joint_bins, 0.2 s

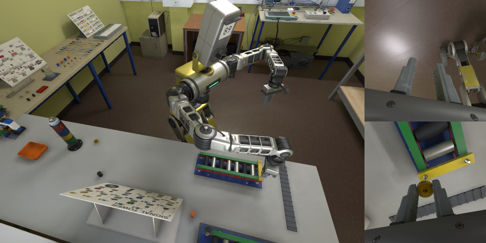R joints 95 21 -95 63 -85 89 -163, 563 -134 909, 0 0 -100, -42 91 0, 24. L joints 94 79 -86 130 -85 95 27, 320 300 927, 0 0 -100, -41 -91 0, 30. Torso joints 347. Base. Camera 587 -632 1665, -51 43 -74, 67 74 -4

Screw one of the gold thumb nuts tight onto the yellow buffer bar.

123 129 126 130 125 123 129 0 128 128 128 128 128 128 128 69 128 128 128 128
